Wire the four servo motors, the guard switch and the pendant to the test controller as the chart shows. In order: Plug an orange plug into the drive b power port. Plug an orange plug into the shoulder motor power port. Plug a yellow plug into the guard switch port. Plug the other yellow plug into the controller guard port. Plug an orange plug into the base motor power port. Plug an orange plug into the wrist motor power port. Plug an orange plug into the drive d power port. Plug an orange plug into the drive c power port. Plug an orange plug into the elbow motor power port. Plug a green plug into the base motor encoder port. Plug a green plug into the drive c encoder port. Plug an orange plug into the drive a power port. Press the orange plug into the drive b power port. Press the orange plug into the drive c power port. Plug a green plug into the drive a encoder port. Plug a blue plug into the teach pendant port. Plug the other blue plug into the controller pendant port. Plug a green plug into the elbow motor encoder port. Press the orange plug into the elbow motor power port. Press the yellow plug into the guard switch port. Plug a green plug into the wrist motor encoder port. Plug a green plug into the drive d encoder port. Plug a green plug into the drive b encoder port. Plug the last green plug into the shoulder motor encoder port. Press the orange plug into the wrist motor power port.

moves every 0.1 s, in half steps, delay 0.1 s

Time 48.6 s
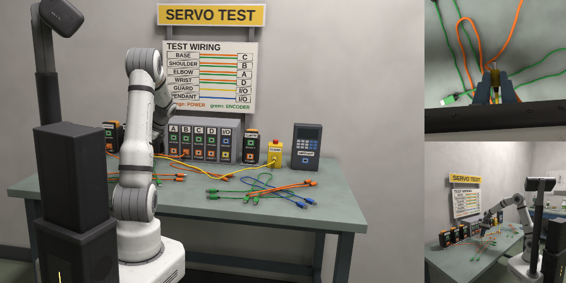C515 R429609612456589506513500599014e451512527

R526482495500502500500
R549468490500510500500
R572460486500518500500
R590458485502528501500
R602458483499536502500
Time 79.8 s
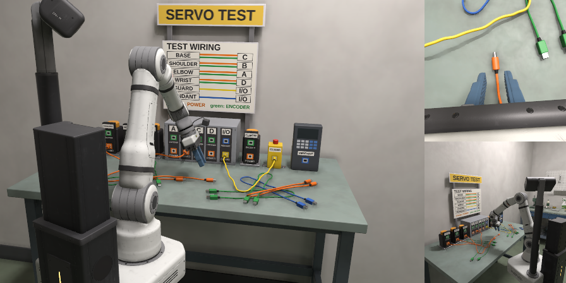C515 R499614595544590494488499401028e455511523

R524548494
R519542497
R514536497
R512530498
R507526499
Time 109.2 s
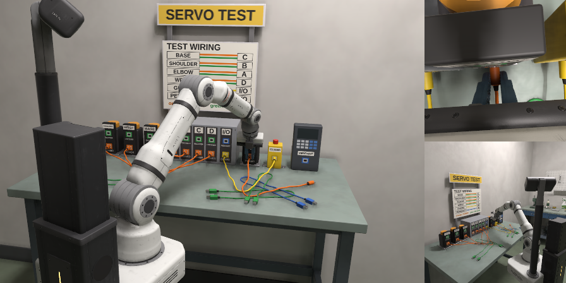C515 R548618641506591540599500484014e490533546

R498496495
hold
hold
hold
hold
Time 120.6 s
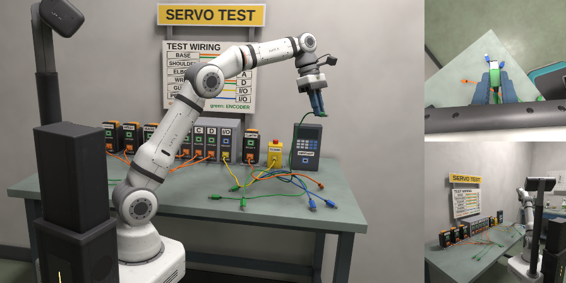C515 R595542541531593479444500417016e498522516

R478386549499422497500
R444404564499420497500
R409428576500418500500
R391450579500418500500
R382476580500420500500
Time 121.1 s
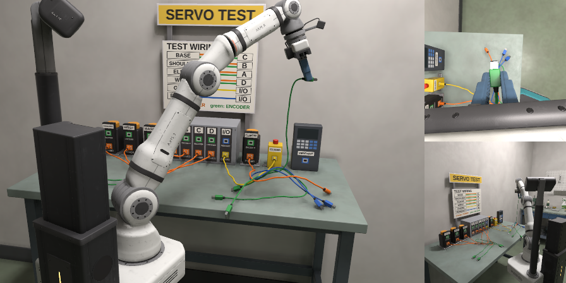C515 R580520559539592504511499401016e489517516

R375492579502422501500
R374506577502424501500
R377518576502426501500
R377528576502428501500
R378532574502432501500
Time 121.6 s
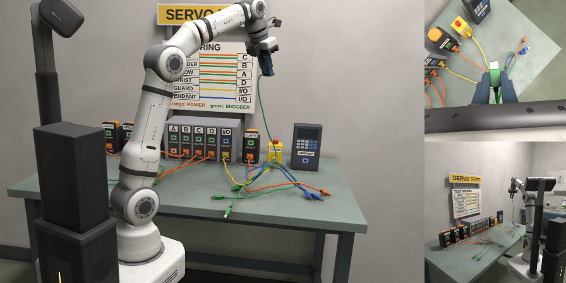C515 R548522581529592528571499429016e466508507

R378540572502436501500
R377546569501440503500
R380550568501446503500
R382552569501452503500
R382558569499464502500
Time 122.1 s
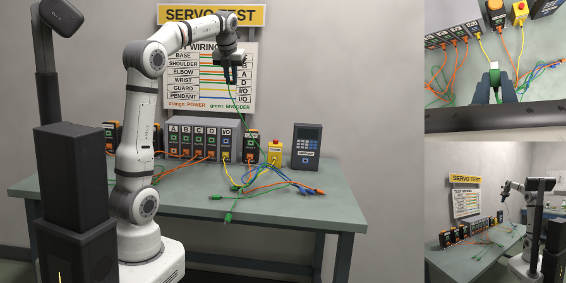C515 R519532597513591539595499469016e457506502

R383560567499476502500
R383562565502488501500
R386564564
R388568565499500502500
R390570564
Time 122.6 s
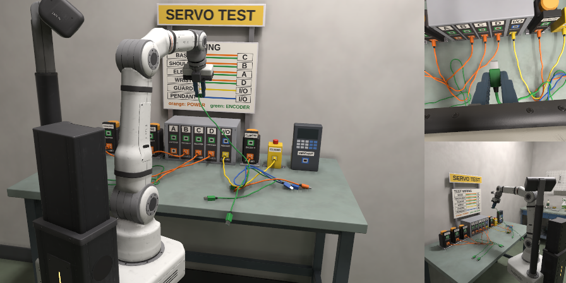C515 R489547614507591541599499484016e452506501

R392574564
R392576564
R394580565
R397584564
R399584563
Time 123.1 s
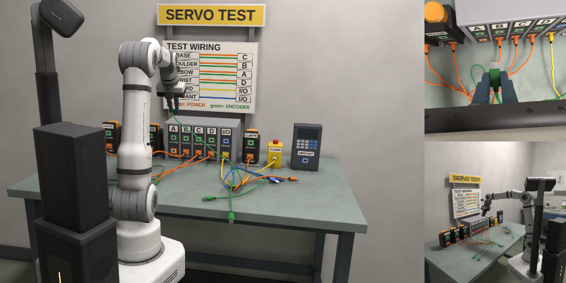C515 R459569632507591540599499484016e449508514

R402586562
R406590561
R413592562
R425586558
R439578551
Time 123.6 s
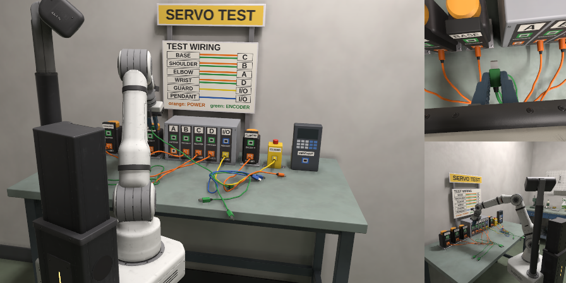C515 R436592648507592540599499484016e443515533

R458562541
R474546533
R490526520
R497510507
R499500502502500501500
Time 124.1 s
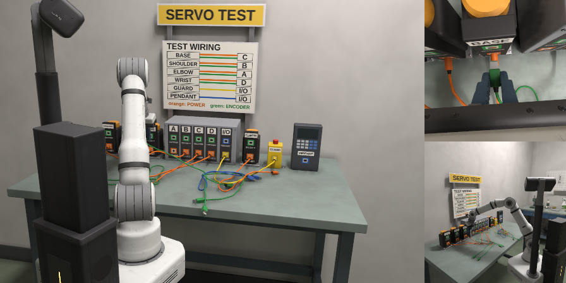C515 R430602655507591540599500484016e439520543

hold
hold
hold
R501498507
R502500516
R503500519
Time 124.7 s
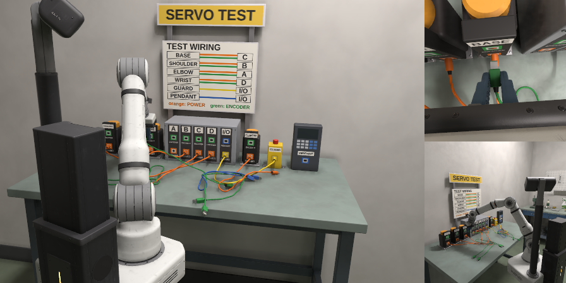C515 R430602655507591541599500484016e439520543

R504500517
R503498514
R501500513
R502500516
R503498519
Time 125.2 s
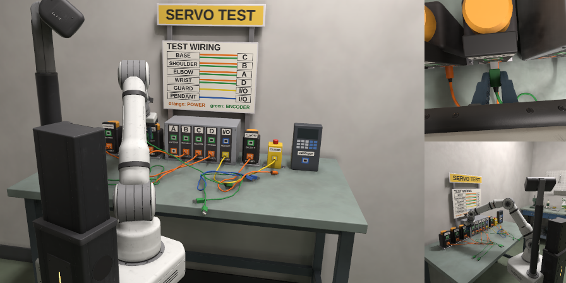C515 R431602660507591540599500484016e439523547

R504500521
R507500526
R505500519
hold
R500500504
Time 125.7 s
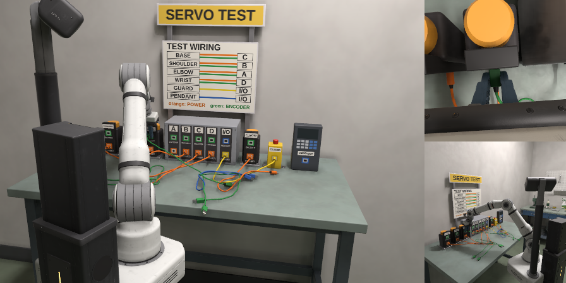C515 R431602663506592539599500484016e440525550

R501500498
hold
hold
R501500498
hold
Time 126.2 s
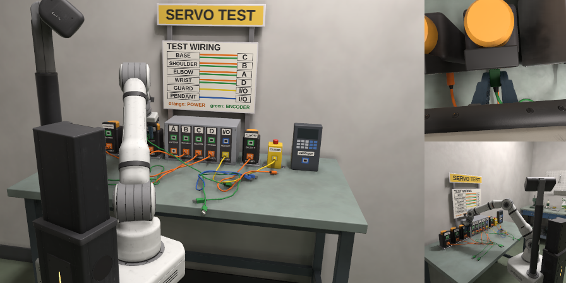C515 R431602663506591541599500484016e440524549

hold
hold
hold
hold
hold
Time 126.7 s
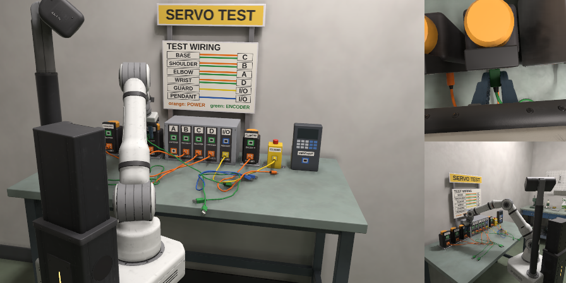C515 R431602663506591541599500484016e440524549

hold
hold
hold
hold
hold
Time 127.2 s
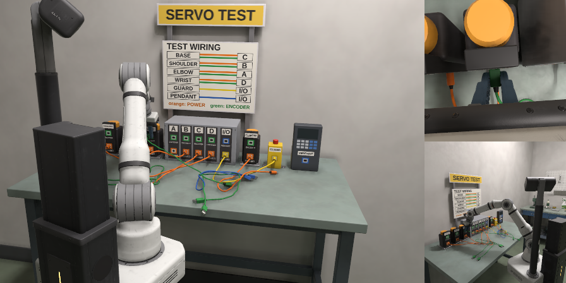C515 R431602663506591541599500484016e440524549

R499500497498500499540
R499500497498500499540
R499500497500500500540
R500500500500500500540
R502500501500500500540
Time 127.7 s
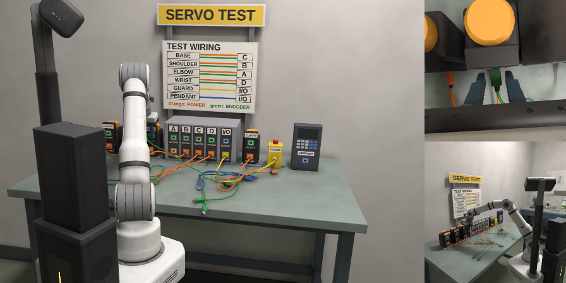C515 R431602663506591541599500484040e439524549

R500500500500500500540
R500498500500502500540
R500498500500500500540
R500500500500500500539
hold
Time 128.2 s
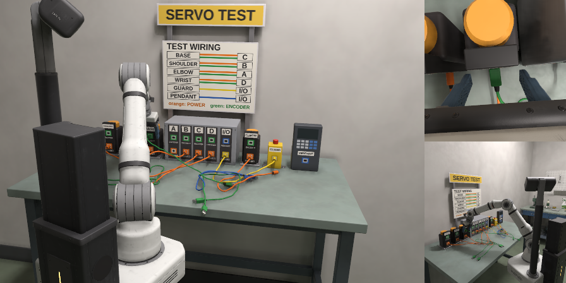C515 R431602663507591540599500484085e440524549

hold
hold
hold
R504486491
R508468480
